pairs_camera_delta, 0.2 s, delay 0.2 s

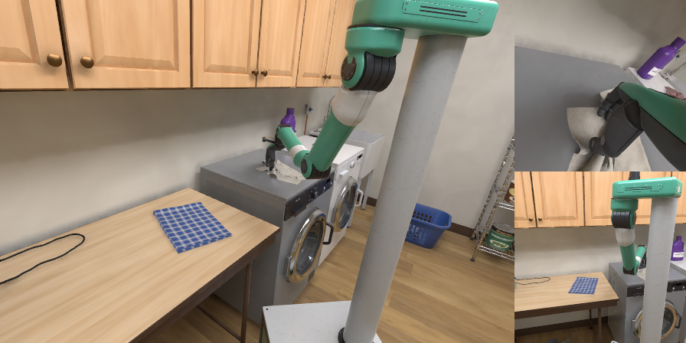R 75 -30 1595, -11 93 34, -14 -36 92, 50, tips 23 23 153, 30 93 154, 6 93 154. Camera 1393, 8 -93 -35

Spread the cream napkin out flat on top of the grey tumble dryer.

position x=+57 y=+5 z=+18 rotation rx=+0.2 ry=-0.5 rz=-0.2 grip=+1 thumb thumb_x=-3 thumb_y=+0 thumb_z=+0 index index_x=+0 index_y=+0 index_z=+0 middle middle_x=+0 middle_y=+1 middle_z=+1
